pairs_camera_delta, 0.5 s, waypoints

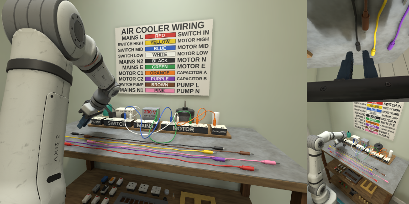R -322 103 689, -62 74 26, -24 13 -96, 17. Camera 248, 0 -99 -14

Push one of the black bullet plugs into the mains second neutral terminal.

position x=-15 y=+11 z=+6 rotation rx=-0.1 ry=+0.0 rz=+0.1
